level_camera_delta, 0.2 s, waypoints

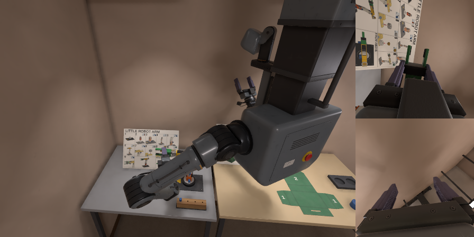R 422 356 1127, -27 -73 63, -92 0 -40, 94. L -82 758 879, -17 0 99, 3 -100 0, 51. Base. Camera 1017, 0 50 87, 100 -1 0

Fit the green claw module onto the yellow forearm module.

R500500500 L506500499501500500490 B500500500
